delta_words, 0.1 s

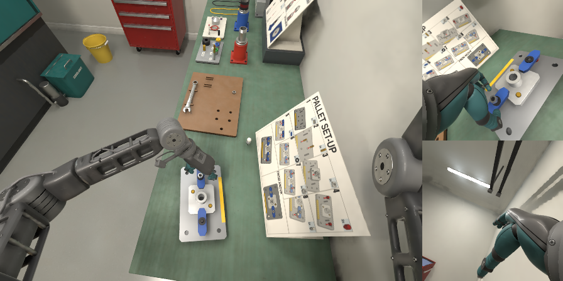R 199 -95 359, -13 37 92, 5 -92 38, 96, tips 15 -12 123, 21 106 124, 4 106 125, -13 107 122. L -40 627 216, -12 99 -1, -94 -11 31, 33, tips 16 -15 113, 15 -82 117, 7 -44 69, -10 -41 62. Base. Head 6 60. Camera 1597, 0 87 50, 100 0 0

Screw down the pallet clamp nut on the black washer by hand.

R right 0i500500500r500500500 L left 4 up 1 tipaway 1 ccw 2 tipright 1 open 21t500515511i500488508m500500504r500501503 B500500500
